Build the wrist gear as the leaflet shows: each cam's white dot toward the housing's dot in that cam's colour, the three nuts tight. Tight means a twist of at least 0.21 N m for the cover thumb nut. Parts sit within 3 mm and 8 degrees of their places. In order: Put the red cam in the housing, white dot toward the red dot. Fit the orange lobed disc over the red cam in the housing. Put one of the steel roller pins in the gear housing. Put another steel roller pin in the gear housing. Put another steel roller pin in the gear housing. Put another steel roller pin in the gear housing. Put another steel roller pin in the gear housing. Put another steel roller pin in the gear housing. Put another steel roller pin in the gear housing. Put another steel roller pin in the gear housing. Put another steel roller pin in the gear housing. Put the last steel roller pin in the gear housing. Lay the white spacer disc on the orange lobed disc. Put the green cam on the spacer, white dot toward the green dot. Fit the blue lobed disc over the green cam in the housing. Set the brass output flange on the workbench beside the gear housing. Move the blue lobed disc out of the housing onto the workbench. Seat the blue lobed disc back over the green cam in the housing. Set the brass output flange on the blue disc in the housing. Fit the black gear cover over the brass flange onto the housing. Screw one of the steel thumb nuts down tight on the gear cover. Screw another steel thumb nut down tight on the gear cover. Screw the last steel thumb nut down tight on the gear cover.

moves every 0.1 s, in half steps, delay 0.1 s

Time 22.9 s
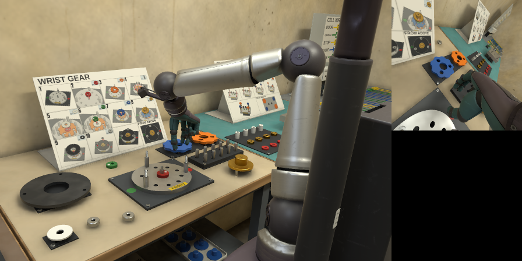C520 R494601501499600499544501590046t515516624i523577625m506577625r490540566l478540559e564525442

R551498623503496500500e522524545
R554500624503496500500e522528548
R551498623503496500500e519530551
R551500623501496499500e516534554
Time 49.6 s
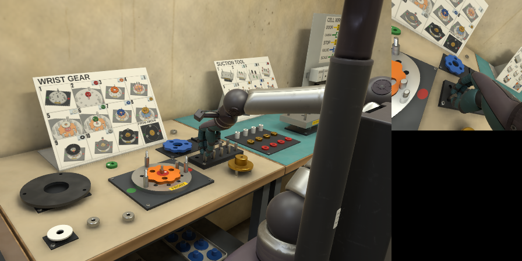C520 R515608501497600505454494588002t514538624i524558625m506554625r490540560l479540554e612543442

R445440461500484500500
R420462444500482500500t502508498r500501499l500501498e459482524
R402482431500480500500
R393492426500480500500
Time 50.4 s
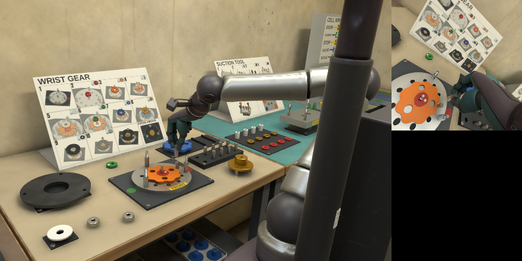C520 R490598484497600505438494578002t515539624i524558625m506554625r490542556l478542551e597536447

R402504431499482501500t503510496m499497498
R414510438500484503500t503511496i498492497m499496498
R440526456501486501500
R463536471501490501500i498491497
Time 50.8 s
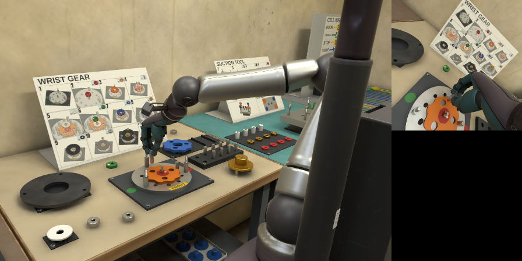C520 R473598473496600504430495571001t515539624i524559626m506553624r490543556l478542551e583531449

R485530487m500499500
hold
hold
R501500499
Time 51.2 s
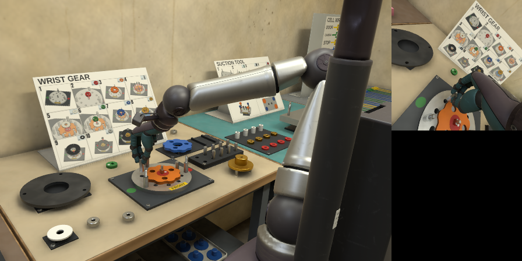C520 R468603469496600504427494568001t515539624i524559626m506551624r490543556l478542551e578529448

hold
Rt502510497i498490496m501500500
R504500499503500506500
R509500494507500513500
R510504490510500516500
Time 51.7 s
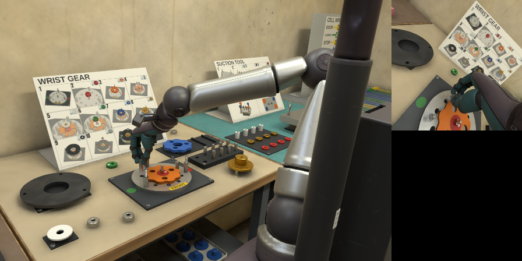C520 R468603469495600505427493568001t515539624i524558625m506552624r490543556l478542551e578529448

R509506489
R504510493504500507500
R503512497
R503514500e499500501
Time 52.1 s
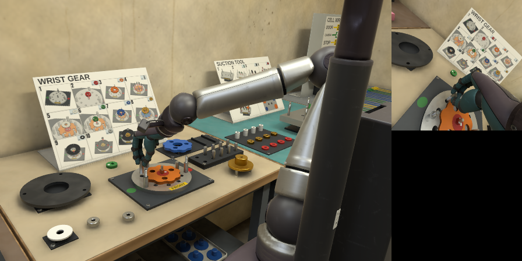C520 R468604468488599509428485567001t515539624i524558625m506552624r490543556l478542551e580528443

R503512500e496500504
R503512500
R501512499
R501514499
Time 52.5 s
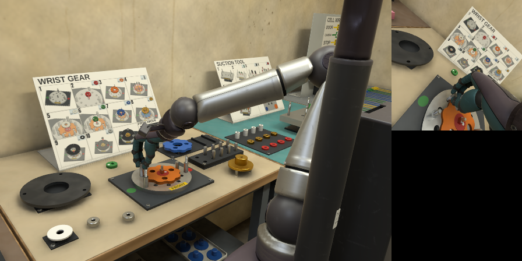C520 R469607468487599509428485567001t515539624i524558625m506552624r490543556l478542551e580527443

R501514499
R501512499
Ri498490496m500501500
hold
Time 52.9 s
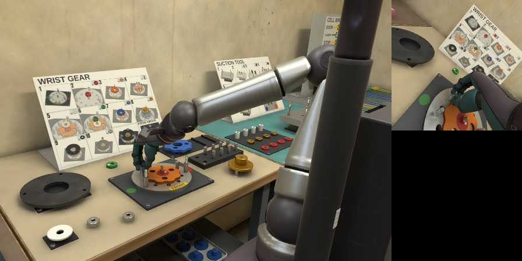C520 R469609468487599509428485567001t515539624i524558625m506552624r490543556l478542551e578527443

hold
Rt502507498i498493498
Rt500501499i499498499
Rt500498500i500501500m500501500
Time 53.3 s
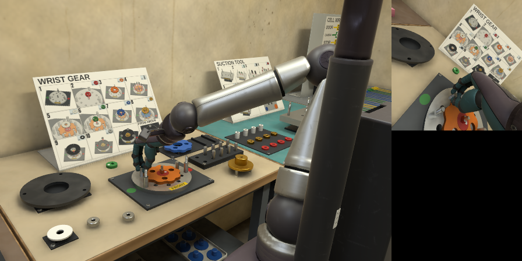C520 R469609468487599509428485567001t515540624i524559625m506552624r490543556l478542551e578527442

Rt500496500i500503500m500504500
Rt500494500i500505500m500508500r500500501l500500501
Rt500494500i499505499m500510501r500500503l500498504
Ri499503500m500509502r500499504l500499503
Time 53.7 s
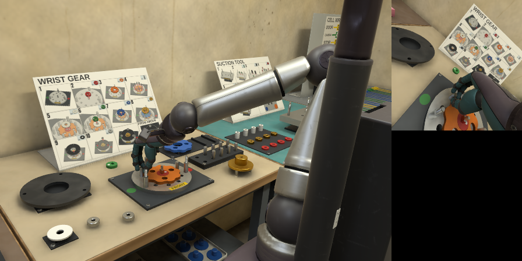C520 R469610468487599509428485567008t515536624i524562626m506556624r490543556l478542551e578527442

Ri500499500m500504501r500498507l501498505
Rm500500501r500499504l500500503
Rr500501503l500500503
R501492501r500500502l500500502
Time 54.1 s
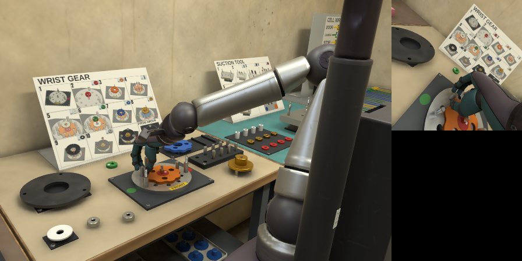C520 R469610468487599509428485567017t515532624i524564625m506563625r490541563l478540556e578526442

R503476500r500500502
R508460506500498500500
R524452521499492499500r500499501l501500501
R545454543499488499500r500499501
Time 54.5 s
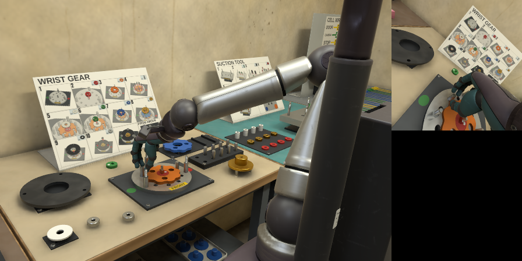C520 R469607468487599509427485567016t515532624i524563625m506562625r490541565l478540558e580527443

R567466568499484496500
R586482584499482496500r500500501l500499501e607588566
R594494593497480494500e607600563
R597498596497480494500e601606555
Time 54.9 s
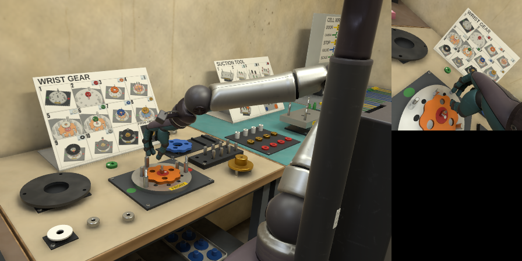C520 R478601477489599507422486561016t515532624i524563625m506562625r490540566l479539559e594537452

R595500594497480494500e590604543
R595500594499480496500e579602535
R595500594499480496500e566596527
R594500593500480494500e555590522
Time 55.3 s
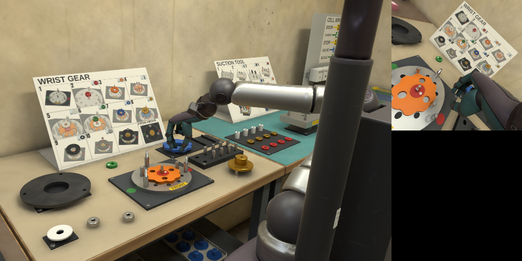C520 R494600493491599504415490552016t515532624i524563625m506562625r490540566l479539560e610554460

R590500588500482494500e542582520
R581504580500482494500e531568517
R567514566499486496500e523556514
R549522547499488496500
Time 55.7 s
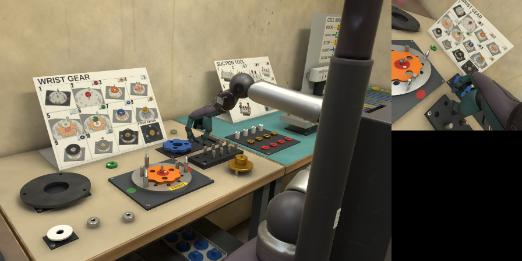C520 R509601509493600503410492543016t515532624i524563625m506562625r490540566l479539560e618569464

R528518526
hold
hold
hold
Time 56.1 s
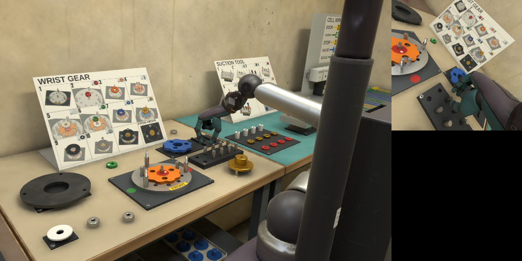C520 R515604515494600502408494538016t515532624i524563625m506562625r490540566l479539560e620574465

hold
hold
R499498499
R497498497
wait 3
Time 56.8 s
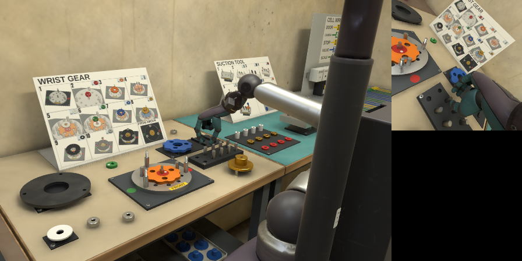C520 R515603515494600502408494538016t515532624i524563625m506562625r490540566l479539560e620574465

R499516499
R497532500
R497538500
R499530499
R500518497
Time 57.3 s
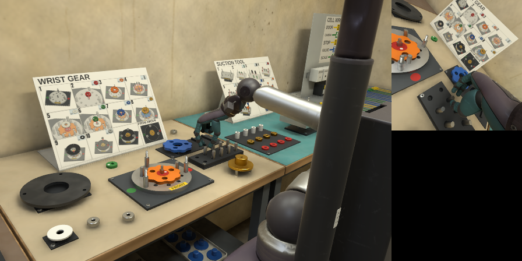C520 R515607515495600502408494538016t515532624i524563625m506562625r490540566l479539560e621575466

hold
hold
hold
hold
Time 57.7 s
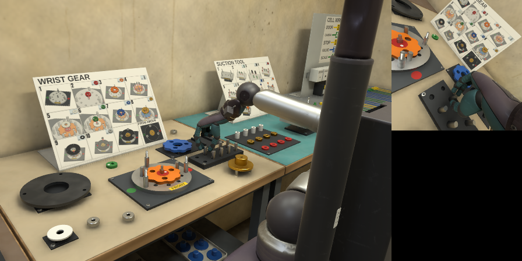C520 R515610515494600502408494538016t515532624i524563625m506562625r490540566l479539560e621576465

Rt500503501i499495500m500495500
hold
Rt500504500i500495500m500494500
Rt500506500i500495500m500494500
Rt500506500i500495500m500494500
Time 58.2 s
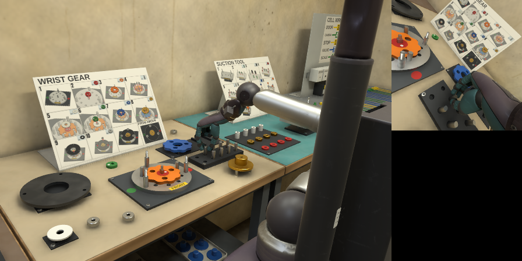C520 R515610515494600502408494538008t515534625i524558625m506557626r490540566l479539560e621576465

Rt500500499i500495500m500500499
Rt500504498i500498499m500497498
Rt501510496i499497498m500495497r500500498l500501499
Rt501514496i499497498m500493497r500500497l501500497
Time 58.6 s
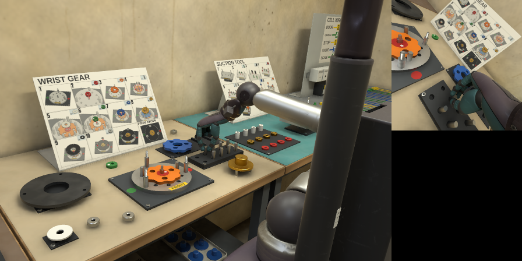C520 R515610515495600502408494538005t515535624i524555626m506555625r490540566l479539560e621576465

Rt501511497i499497499m499495498l501501497
Rm499495498r500500497
Rt501509498r500500497l501500498
R500496500t500508498i498494498l500500498
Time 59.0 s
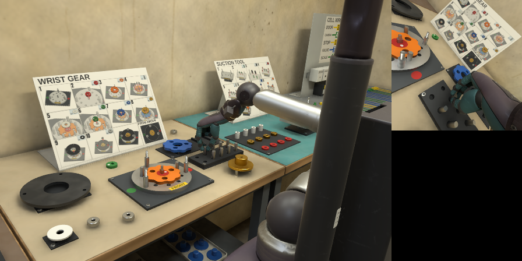C520 R515610515494600502408494538003t515538624i524556626m506554625r490540562l479540556e621576465

R499480499r500500497l500500498
R499458499500498500500e493490501
R499430493500494500500r500501497l500501498e489484503
R494408486500490500500e480476505
